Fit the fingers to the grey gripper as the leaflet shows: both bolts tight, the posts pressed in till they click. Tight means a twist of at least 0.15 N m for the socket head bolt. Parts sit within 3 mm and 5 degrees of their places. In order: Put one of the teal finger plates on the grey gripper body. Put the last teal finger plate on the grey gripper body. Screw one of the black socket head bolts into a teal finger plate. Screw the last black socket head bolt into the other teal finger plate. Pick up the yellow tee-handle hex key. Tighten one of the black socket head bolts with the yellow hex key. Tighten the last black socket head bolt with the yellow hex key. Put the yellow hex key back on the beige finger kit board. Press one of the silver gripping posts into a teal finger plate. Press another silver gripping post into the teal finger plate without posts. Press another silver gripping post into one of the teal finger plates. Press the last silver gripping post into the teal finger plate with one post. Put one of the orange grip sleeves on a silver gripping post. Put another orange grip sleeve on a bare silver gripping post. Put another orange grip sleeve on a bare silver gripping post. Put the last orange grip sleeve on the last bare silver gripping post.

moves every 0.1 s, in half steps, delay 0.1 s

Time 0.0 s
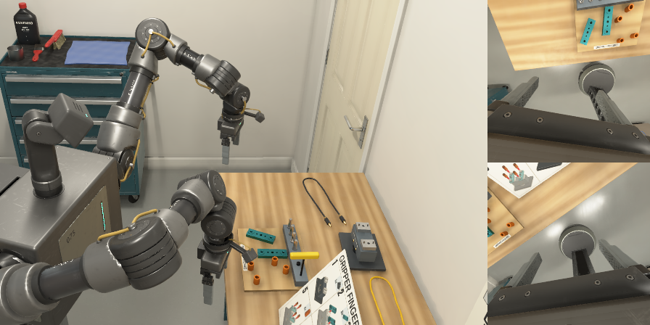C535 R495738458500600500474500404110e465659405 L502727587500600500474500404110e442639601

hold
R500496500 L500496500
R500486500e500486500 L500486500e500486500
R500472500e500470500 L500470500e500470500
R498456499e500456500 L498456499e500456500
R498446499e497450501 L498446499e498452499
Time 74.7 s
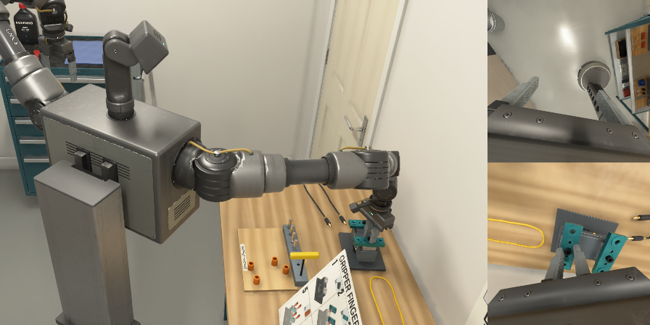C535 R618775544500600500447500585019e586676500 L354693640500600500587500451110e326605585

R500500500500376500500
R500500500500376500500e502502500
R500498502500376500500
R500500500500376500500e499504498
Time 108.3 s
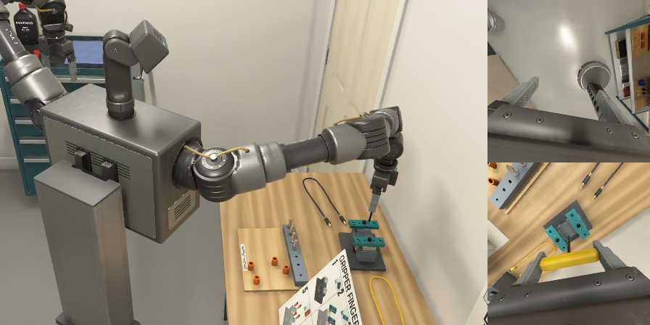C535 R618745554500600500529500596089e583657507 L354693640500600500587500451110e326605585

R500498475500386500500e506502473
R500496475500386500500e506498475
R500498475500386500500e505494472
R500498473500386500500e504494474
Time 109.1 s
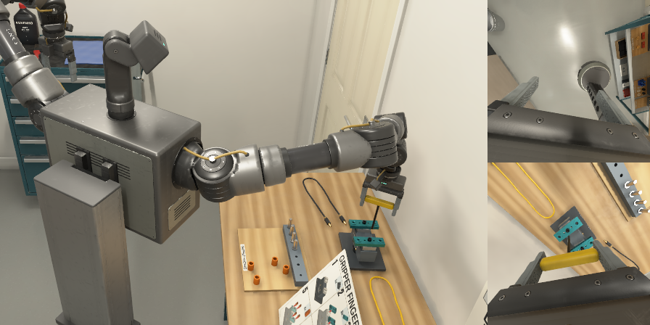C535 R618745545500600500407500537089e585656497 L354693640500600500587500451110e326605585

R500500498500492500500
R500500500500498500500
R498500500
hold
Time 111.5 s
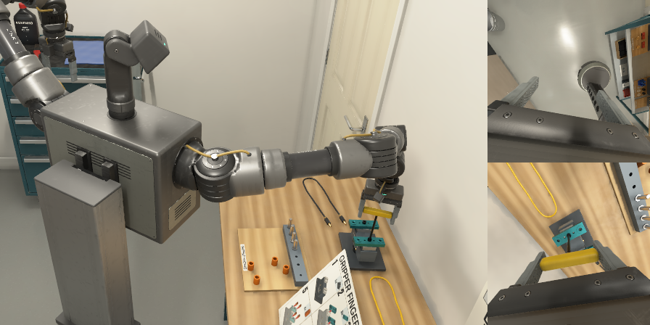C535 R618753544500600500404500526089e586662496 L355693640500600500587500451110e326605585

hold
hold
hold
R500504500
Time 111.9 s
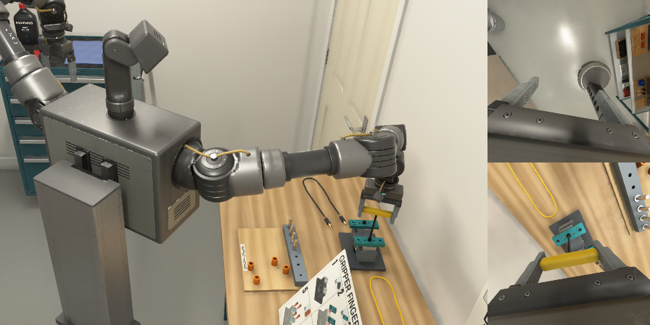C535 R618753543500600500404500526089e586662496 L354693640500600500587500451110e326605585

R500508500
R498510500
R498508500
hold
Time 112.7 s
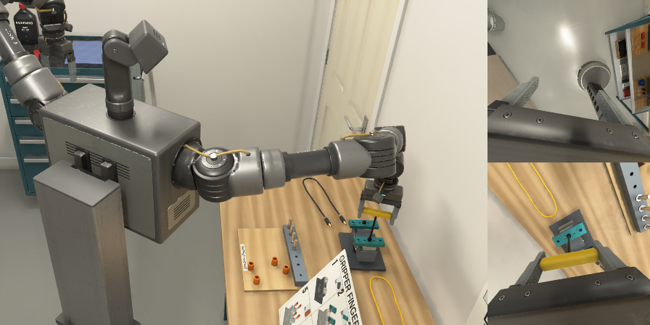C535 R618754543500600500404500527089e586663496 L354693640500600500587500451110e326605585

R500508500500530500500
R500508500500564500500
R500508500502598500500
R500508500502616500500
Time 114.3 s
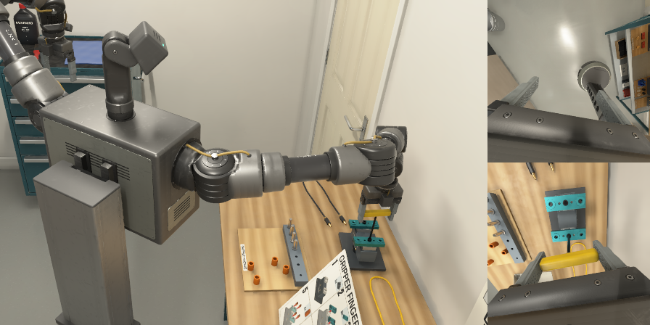C535 R618754544501600500600499503089e587667495 L354692640500600500587500451110e326605585

R500506500500612502500
R500500500500592500500
R498500500500556500500e500502502
R498500500500524500500
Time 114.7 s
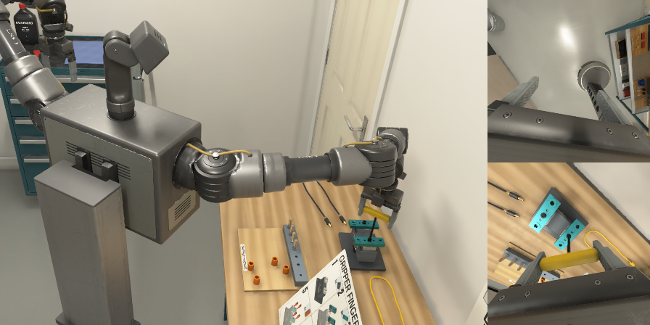C535 R618755544500600500578500438089e587668495 L354693640500600500587500451110e326605585

hold
hold
hold
R500500500500492500500
R500496500500482500500
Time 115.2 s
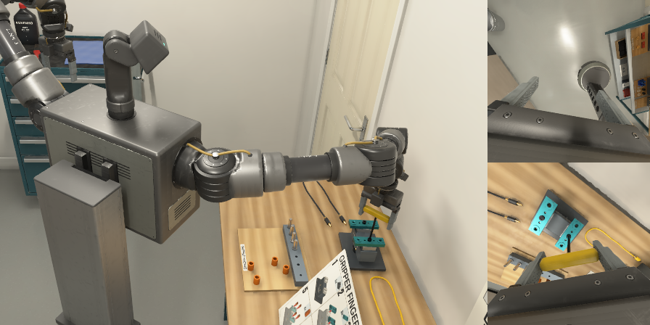C535 R618755544500600500576500435089e587667495 L354693640500600500587500451110e326605585

R500484500500482500500
R496472499
R483466492500492500500
R465470482500486500500e501474469
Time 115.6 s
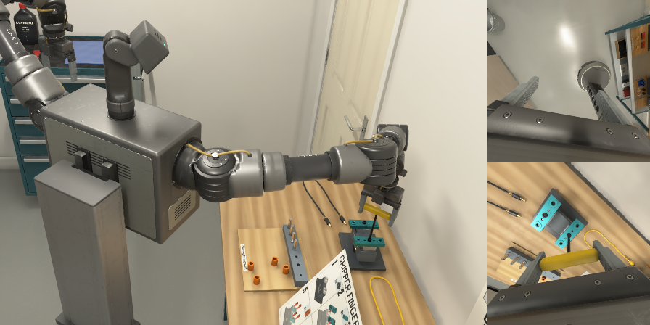C535 R617752544500600500582500442089e587666494 L354693640500600500587500451110e326605585

R436488468500476502500e502478447
R407510457500466502500e502492431
R387528447500460502500e502512422
R376536442500456502500e501520428
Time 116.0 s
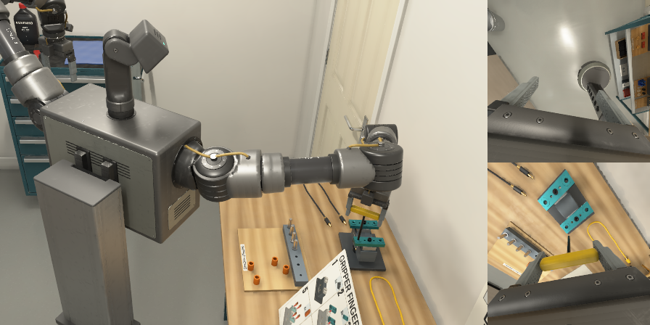C535 R603751537501600500591500458089e587662484 L354693640500600500587500451110e326605585

R374540441500454502500e498524440
R374542441500454502500e497526454
R381538445500456502500
R392532452500460502500
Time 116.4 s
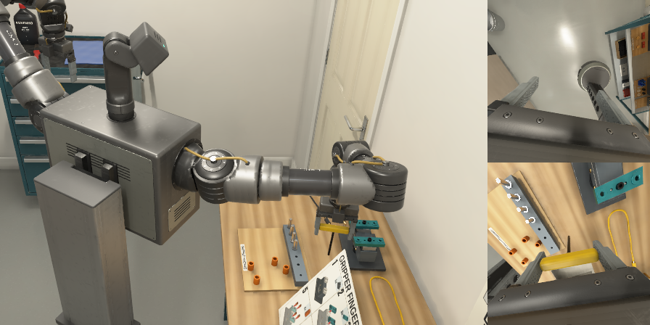C535 R579758526501600500599499487089e587667472 L354693640500600500587500451110e326605585

R415528461500468502500
R437520471500478502500
R461512483500488502500
R478508491
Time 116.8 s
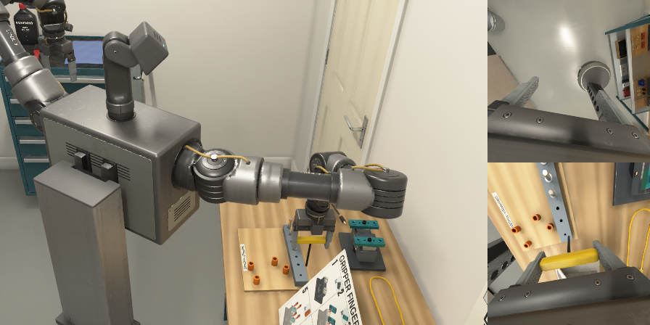C535 R563763519500600500600500507089e587670469 L354693640500600500587500451110e326605585

R491504496500498500500
hold
hold
hold
R500514500
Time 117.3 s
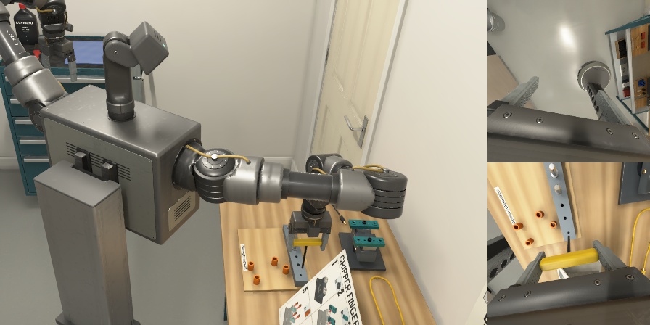C535 R561764518500600500600500509089e587671470 L354693640500600500587500451110e326605585

R500528500
R500538500
R500536502
R500530500
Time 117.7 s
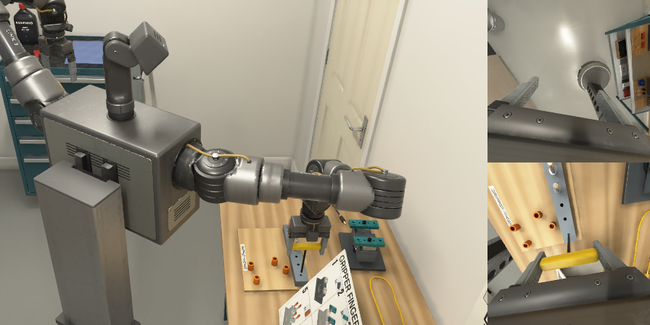C535 R561770518500600500600500509089e587673471 L354693640500600500587500451110e326605585

R500520500
R500516500
R500512500
hold
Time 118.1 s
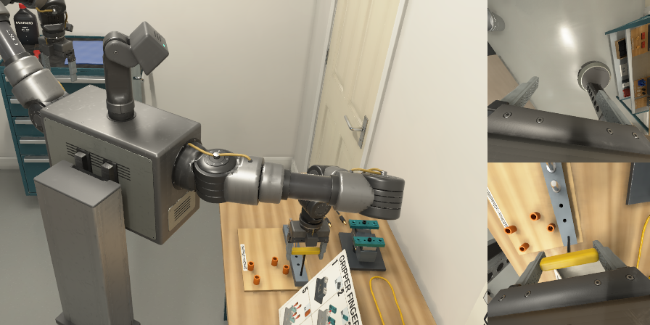C535 R561774518500600500600500509089e587675472 L354693640500600500587500451110e326605585

hold
R500500500
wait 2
R500508500
R500516500
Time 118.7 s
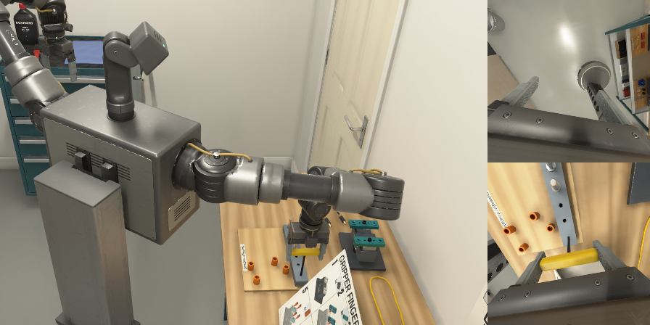C535 R561775518500600500600500509089e587675473 L354693640500600500587500451110e326605585

R500520500
R500516500e501514496
hold
hold
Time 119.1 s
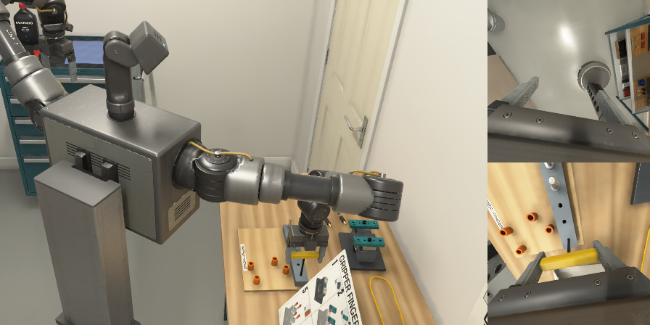C535 R561778519500600500600500509089e587677473 L354692640500600500587500451110e326605585

hold
hold
hold
R500500500500500500520
hold
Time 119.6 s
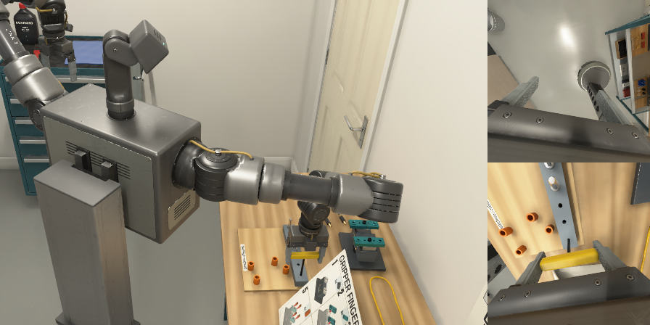C535 R561778518500600500600500509089e587678473 L354693640500600500587500451110e326605585

hold
hold
hold
hold
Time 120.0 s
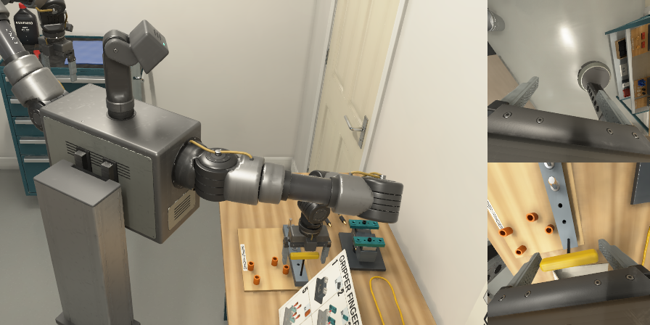C535 R561778518500600500600500509109e587678473 L354693640500600500587500451110e326605585

R498492500
R500480500
R499462506
R498444518
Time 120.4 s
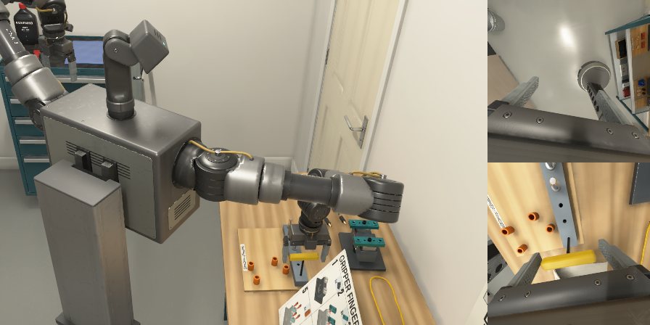C535 R561776518500600500600500509109e587677472 L354693640500600500587500451110e326605585

R495448538
R494472560
R493512583
R493550599
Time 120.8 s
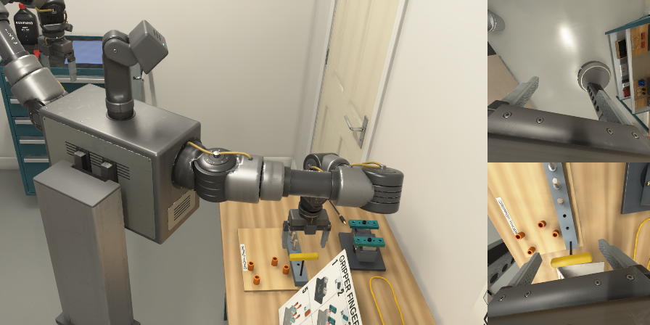C535 R560768527500600500600500509109e588673477 L354692640500600500587500451110e326605585

R491574597e491530615
R492582578
R494574552
R497562528
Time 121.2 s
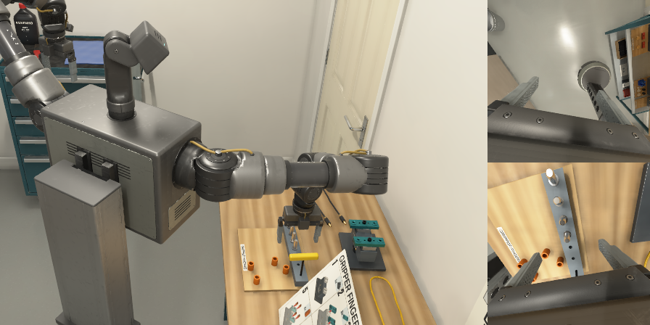C535 R559782544500600499600500509109e586679499 L354693640500600500587500451110e326605585

R500544510
R501528502
R500514502
R500508502
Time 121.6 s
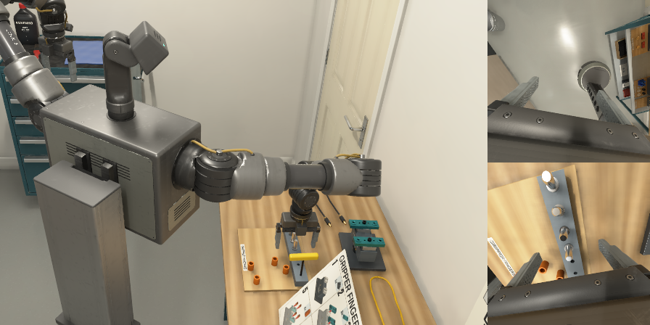C535 R559790547500600500600500509109e585685504 L354692640500600500587500451110e326605585

hold
hold
R500498498
hold
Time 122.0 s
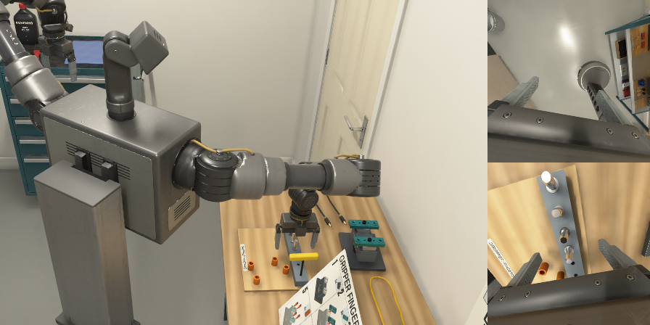C535 R559791547500600500600500509109e585686505 L354693640500600500587500451110e326605585

hold
R500500500500500500460
R500500500500500500460
R500500500500500500460
R500500500500500500460
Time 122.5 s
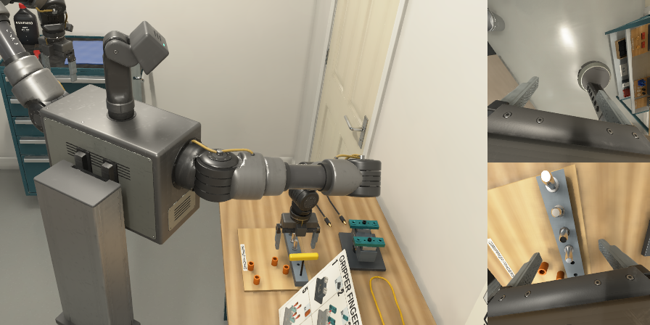C535 R559790547500600500600500509105e585686504 L354693640500600500587500451110e326605585

R500500500500500500460
R500500500500500500460
R500500500500500500460
R500500500500500500460
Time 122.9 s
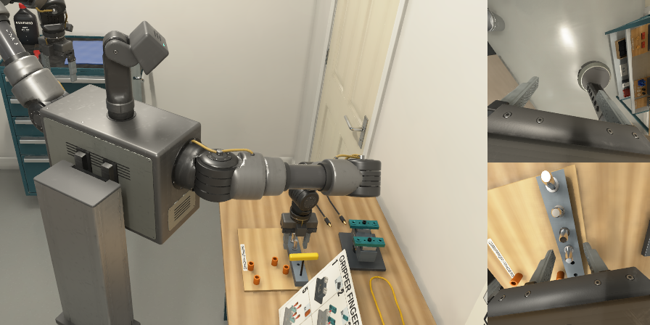C535 R559791547500600500600500509047e585686504 L354693640500600500587500451110e326605585

R500500500500500500467
hold
hold
hold
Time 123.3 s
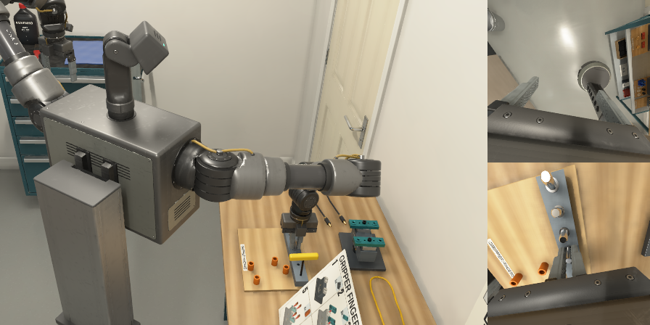C535 R559791547500600500600500509011e585686504 L354693640500600500587500451110e326605585

R500492500
R500482500
R502464500
R506444501
R525430506
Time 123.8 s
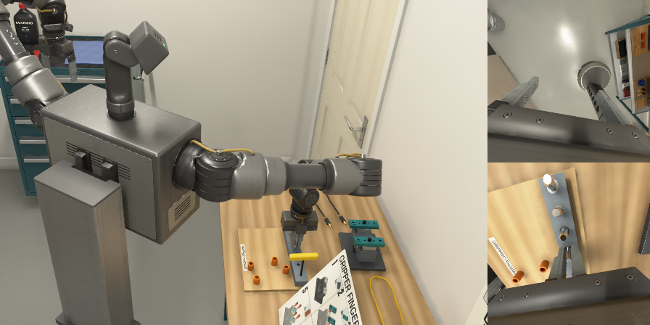C535 R559787547500600500600500509011e585684504 L354693640500600500587500451110e326605585

R556426515e507450481
R591436524e506452483
R616450532
R631464535
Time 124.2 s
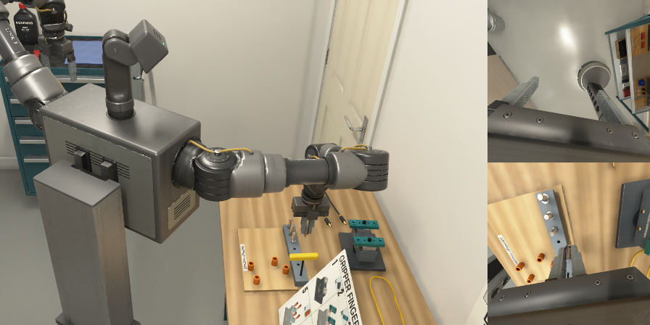C535 R569773550500600500600500509011e586675500 L354692640500600500587500451110e326604585

R637470539
R639472539
R639474537
R633476538
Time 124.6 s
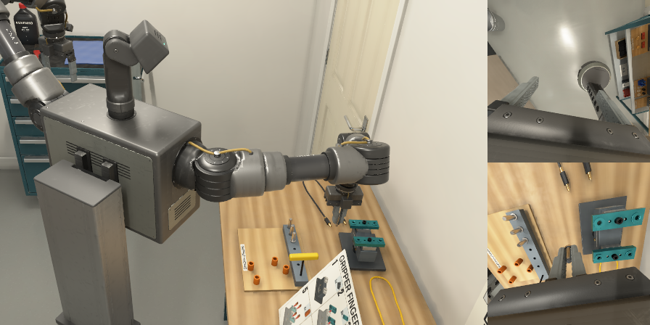C535 R595767556499600500600501509011e586671503 L354693640500600500587500451110e326605585

R624482533e471502596
R604492529e463514604
R581502523e456536600
R552512516e459546577
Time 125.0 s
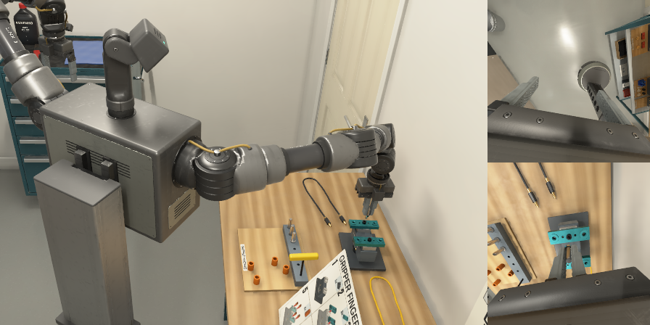C535 R620763562499600500600501508011e580672520 L354692640500600500587500451110e325604585

R527512508
R512512503
hold
hold
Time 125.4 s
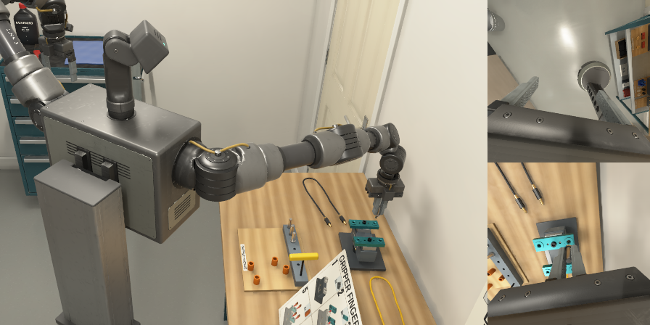C535 R627765565500600500600500509011e575679531 L354693640500600500587500451110e326605585

hold
hold
R498512500
R498524500
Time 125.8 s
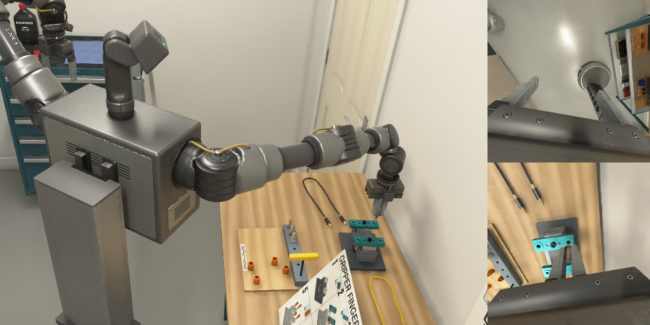C535 R627766565500600500600500509011e575679531 L354693640500600500587500451110e326605585

R498530500
R500526500
R500524500
R500522500
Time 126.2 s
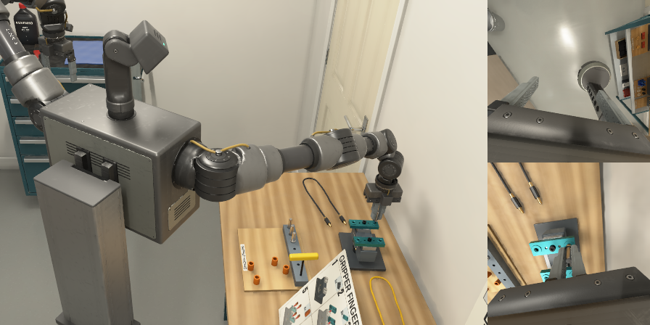C535 R627771565500600500600500509011e574683532 L354693640500600500587500451110e326605585

R500520500
R500514500
R500512500
hold
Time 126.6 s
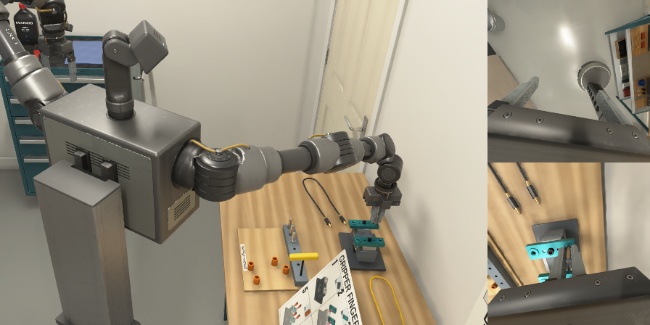C535 R627774565500600500600500509011e573687533 L354693640500600500587500451110e326605585

hold
R500504500
R500498500
hold
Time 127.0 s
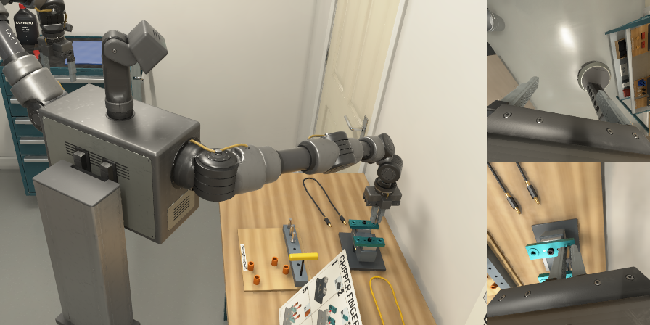C535 R627774565500600500600500509011e572687533 L354693640500600500587500451110e326605585

hold
hold
R500498500500500500515
hold
hold
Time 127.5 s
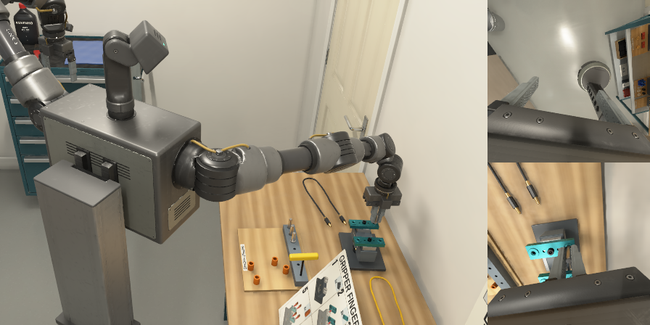C535 R627774565500600500600500509011e573686533 L354693640500600500587500451110e326605585

R498498500
R498496500
R500486500
R500474500
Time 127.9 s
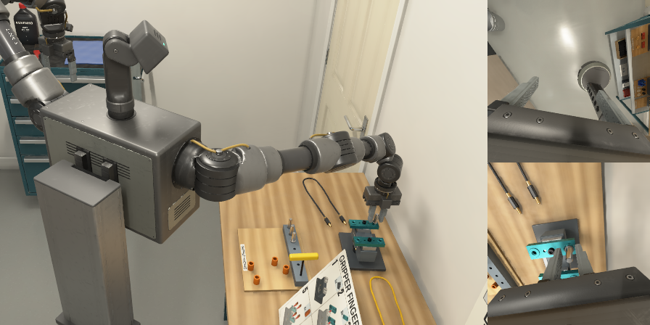C535 R627773565500600500600500509026e573686533 L354693640500600500587500451110e326605585

R500464500
R498458500
R490452498
R477456494
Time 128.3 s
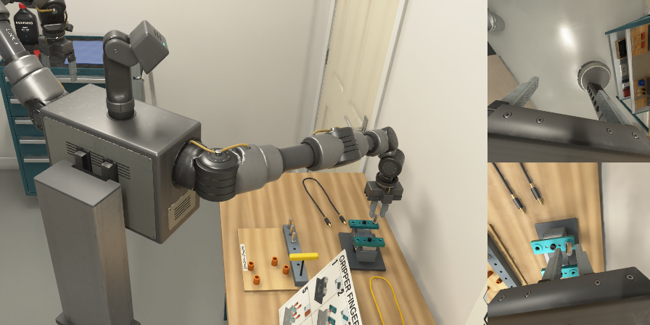C535 R627767565500600500600500509026e575680531 L354693640500600500587500451110e326605585

R445470489
R415488486
R387502483
R367514481
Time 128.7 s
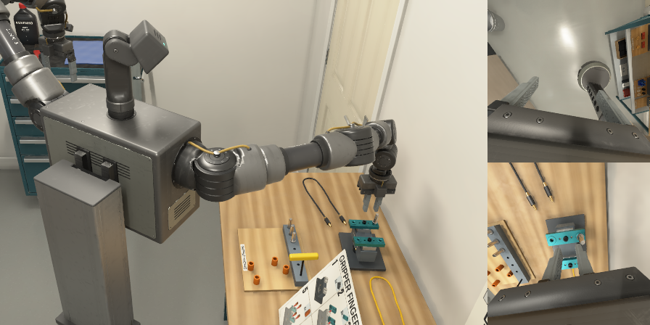C535 R617761563500600500600500509026e582671517 L354693640500600500587500451110e326605585

R355522480
R353526479e511510463 Le500500500
R353528479e504510482
R355534478
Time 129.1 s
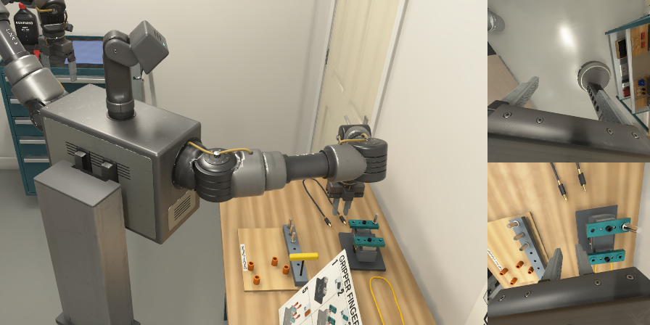C535 R590764560501600501600499509026e585672504 L354693640500600500587500451110e326605585

R365546478
R381562482
R416578488
R452586493
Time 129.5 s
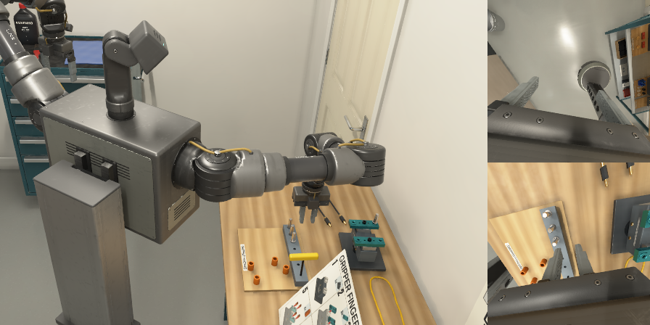C535 R564772556501600500600499509026e585677506 L354693640500600500587500451110e326605585

R481578495
R495562497
R500540498
R500524498
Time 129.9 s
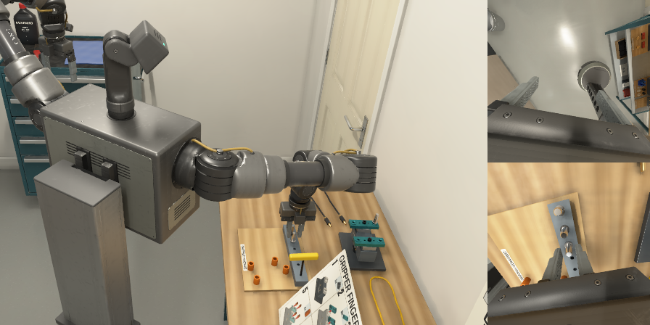C535 R558787556500600500600500508026e583687510 L354693640500600500587500451110e326605585

R498510500
R500504500
hold
hold
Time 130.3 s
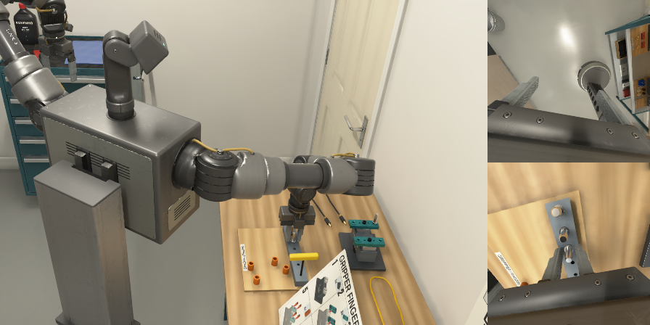C535 R558790556500600500600500509026e583689510 L354693640500600500587500451110e326605585

hold
R500500500500500500474
hold
hold
hold
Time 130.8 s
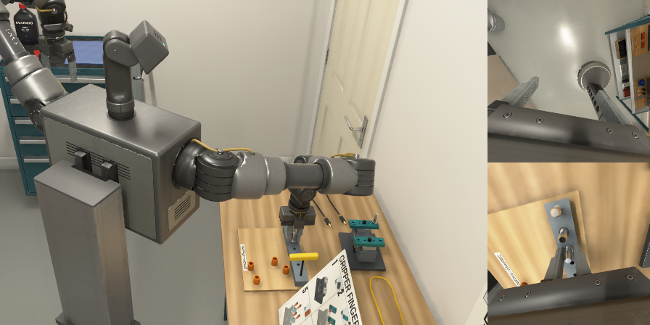C535 R558791556500600500600500509013e583689510 L354693640500600500587500451110e326605585

hold
hold
R500494500
R500482500
R502464499
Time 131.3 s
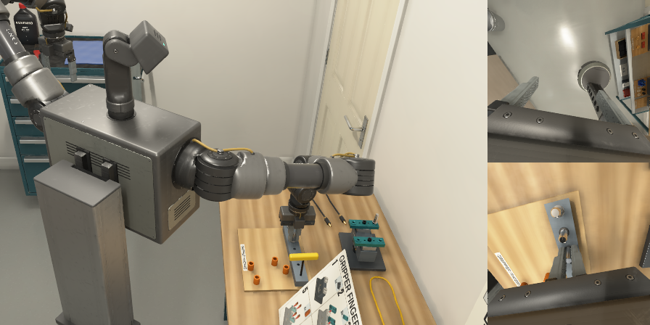C535 R558790556500600500600500509011e583689510 L354693640500600500587500451110e326605585

R504446499
R521432497
R553428492
R590434484
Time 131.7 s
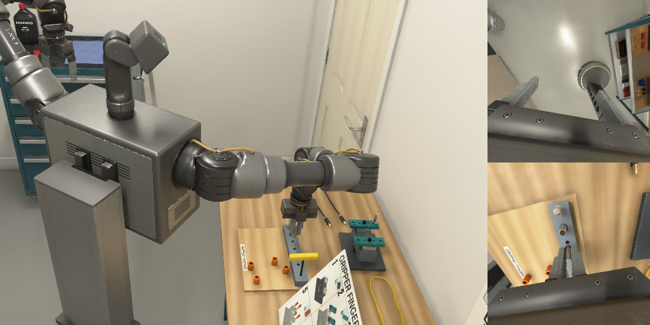C535 R560781555500600500600500509011e584683508 L354693640500600500587500451110e326605585

R618446481
R631460478e511468453
R641468476e509474463
R641474476e504478476
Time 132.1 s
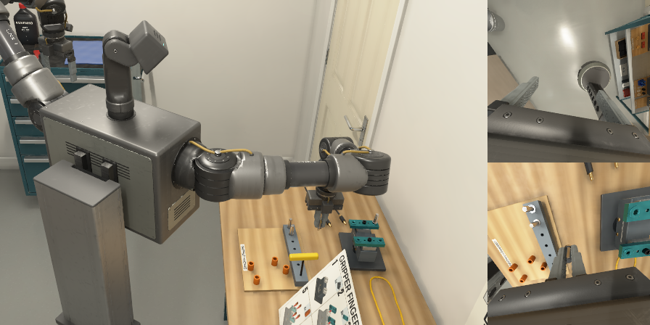C535 R580770552499600500600501509011e587676497 L354693640500600500587500451110e326605585

R641474478
R637476479
R626480479
R607488482
